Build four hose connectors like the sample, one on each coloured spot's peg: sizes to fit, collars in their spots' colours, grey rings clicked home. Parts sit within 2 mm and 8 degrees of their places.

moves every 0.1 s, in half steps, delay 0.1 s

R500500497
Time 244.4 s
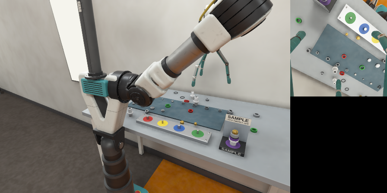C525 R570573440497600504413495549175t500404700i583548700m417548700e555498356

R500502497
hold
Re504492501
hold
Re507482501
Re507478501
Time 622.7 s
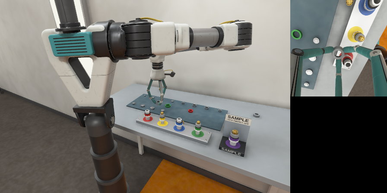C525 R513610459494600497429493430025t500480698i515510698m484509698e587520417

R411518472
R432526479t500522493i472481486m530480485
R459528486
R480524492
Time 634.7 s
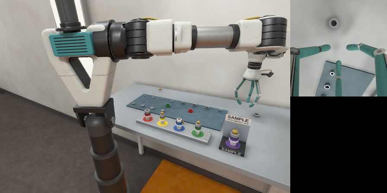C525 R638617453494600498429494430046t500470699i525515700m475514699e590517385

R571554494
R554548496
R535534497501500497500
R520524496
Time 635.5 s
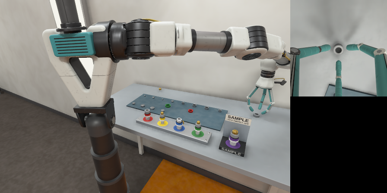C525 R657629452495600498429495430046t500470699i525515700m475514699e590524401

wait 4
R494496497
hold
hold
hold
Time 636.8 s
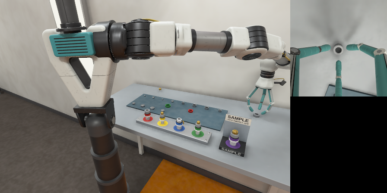C525 R657630452495600498429495430046t500470699i525515700m475514699e590524400

R493524499
R495528498
R495528498
R495524498
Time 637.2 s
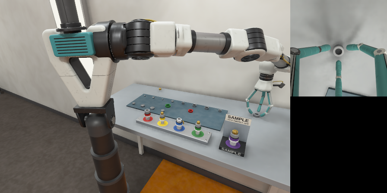C525 R657634452495600498429495430046t500470699i525515700m475514699e589526402

R495516498
R494510497
hold
hold
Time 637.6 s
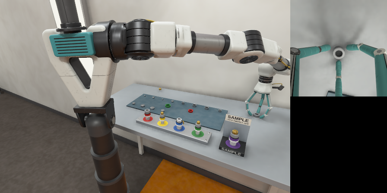C525 R657637452495600498429495430046t500470699i525515700m475514699e589528403

hold
Rt500502500i498498500m502499500
Rt500507500i493496500m507496500
Rt500502500i499499500m501499500
Rt500507498i490494497m510494497
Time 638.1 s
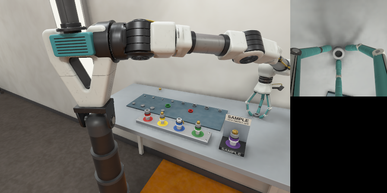C525 R657637452495600498429495430036t500475699i521512700m479512699e589528403

Rt500501500i498499500m502499500
Rt500503501i497498501m503498501
Rt500504500i494497499m505497499
Rt500515495i480489492m519489492
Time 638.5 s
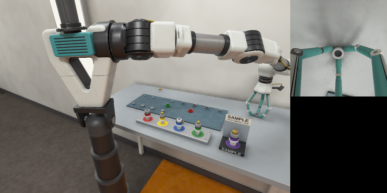C525 R657637452495600498429495430030t500477699i518510700m482510699e589528403

Rt500524490i469482485m531482485
hold
Rt500523491i470481485m530482485
Rt500523492i469480485m531481485
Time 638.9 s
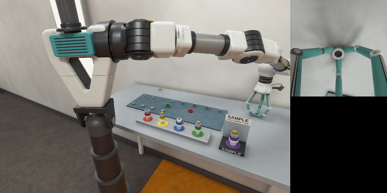C525 R657637452495600498429495430025t500480697i515510698m484510698e589528403

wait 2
R495490498
R494478497
R491458496
R484442495
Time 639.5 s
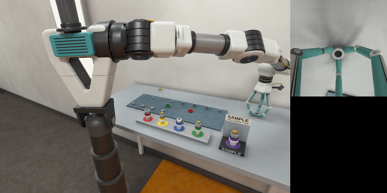C525 R656636452495600498429495430025t500480697i515510698m485510698e589527403

R462434493
R436432491i469479484
R410440488
R393448486498500501500
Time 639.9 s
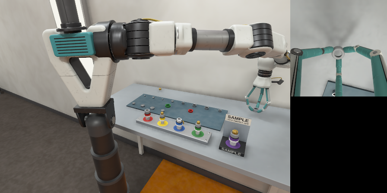C525 R652627452495600498429495430025t500480697i515510698m485510698e590521394

R382458486
R375460487
R374464485499500503500
R375466482499500503500
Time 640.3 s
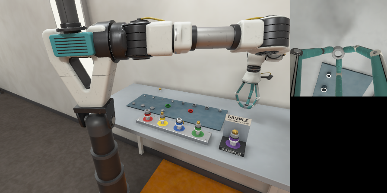C525 R635619450496600497429495430025t500480697i515510698m485510698e590517379

R375474482
R375480482497500504500
R373486483
R371492482
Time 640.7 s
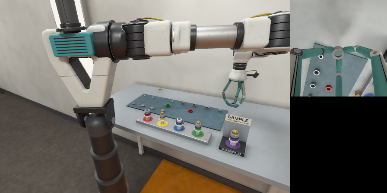C525 R615614448495600497429494430025t500480697i515510698m485510698e588515369

R372494479e495500478
R373494479497500504500e497502481
R373492479i470478484m530480485e497504486
R371492478
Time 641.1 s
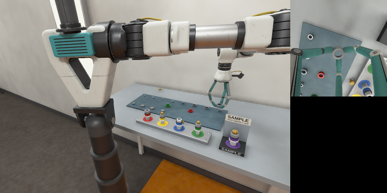C525 R595613445494600496429493430025t500480697i515510698m485510698e587514364

R372492475
R373492474
R373492474
R373494474
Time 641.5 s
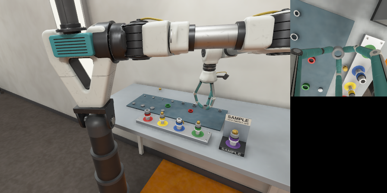C525 R575612442494600496429492430025t500479697i516509698m485509698e587514362

R375498469
R380502461
R390504450
R401508446
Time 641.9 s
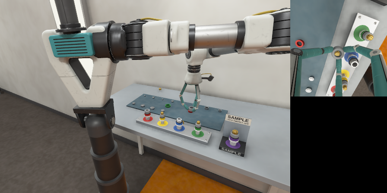C525 R555611437494600495429492430025t500479697i516509698m485509698e587513364

R419514450i469479484m529479485
R440520459
R462524475
R479522486
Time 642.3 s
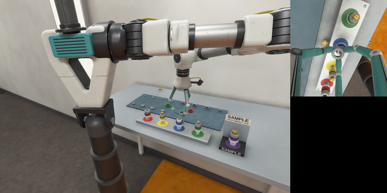C525 R541613429494600496429492430025t500479697i515509698m485509698e587513364

R492516493498500501500
hold
hold
hold
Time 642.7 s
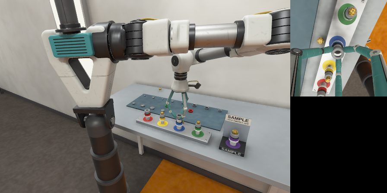C525 R539616428493600495429491430025t500479697i515509698m485509698e588513366

hold
hold
R497502499
R498504501
Re499508498
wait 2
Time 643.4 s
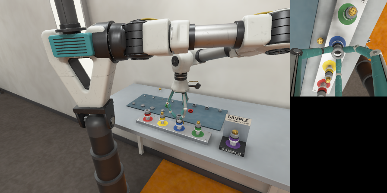C525 R539616428493600495429491430025t500479697i515509698m485509698e588514366

hold
hold
R498502496i471479485m530479485
R498504496502500499500
hold
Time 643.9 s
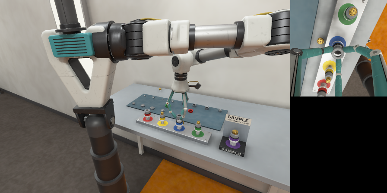C525 R539616428493600495429491430025t500479697i516509698m485509698e588514366

R496506497504500498500
hold
R498504496
hold
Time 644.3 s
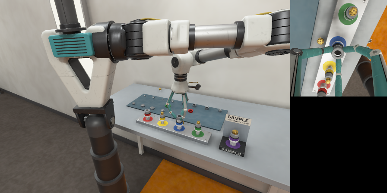C525 R539617428493600496429493430025t500479697i516508698m485509698e588514366

R498502496
hold
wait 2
R495502498i470479485m529478485
hold
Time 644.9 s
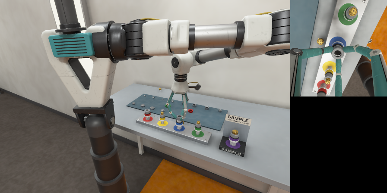C525 R539617428494600496429493430025t500479697i516508698m485509698e587514365

hold
R496502500
hold
hold
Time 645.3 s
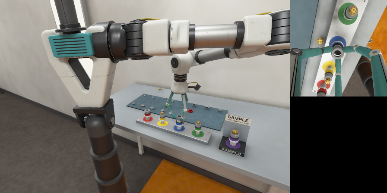C525 R539617428494600496429493430025t500478697i515508698m484508698e588514366

hold
R498500496t500524493i472478485m529480485
hold
hold
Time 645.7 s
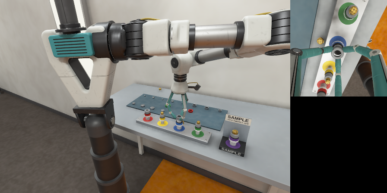C525 R539617428494600496429493430025t500478698i516507698m485507698e588514366

R498502496t500526491i471480485
R499504498
R499506498
hold
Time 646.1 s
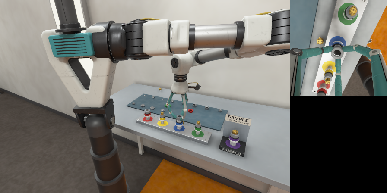C525 R539618428494600496429493430025t500477698i516507698m485507697e588514366

R496504497m527480486
hold
hold
hold
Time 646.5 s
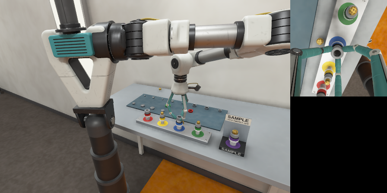C525 R539618428494600496429493430025t500477698i516507698m485507697e588514366

hold
R496502497
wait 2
R497504499
hold
R497506499
R496506497
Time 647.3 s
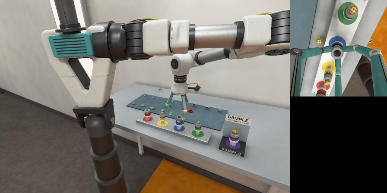C525 R539619428494600496429493430025t500477698i516507698m485507697e588514366

hold
hold
Rt500527491m526480487
hold
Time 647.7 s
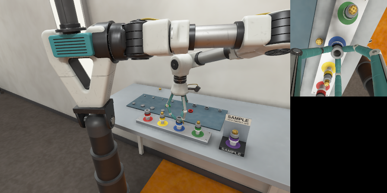C525 R539619427494600496429493430025t500477698i516507698m485507697e588514366

hold
R497502499501500497500
R497502499503500496500
R497504499503500494500
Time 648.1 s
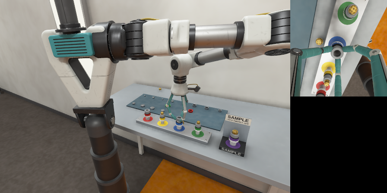C525 R539619428494600496429493430025t500477698i516507698m485507697e588514367

R496504497
R496506497503500494500
hold
R496506497
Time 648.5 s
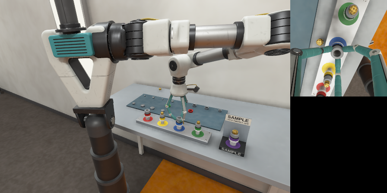C525 R539620428497600498429497430025t500477698i516507698m484507697e588514367

R496506497
hold
R497504499
hold
hold
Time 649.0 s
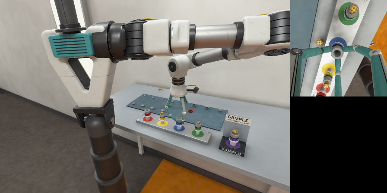C525 R539621428498600499429497430025t500477698i516507698m485507697e588514368

R497504499
R497506499
R497510499
R497512499
R497512499
R497512499
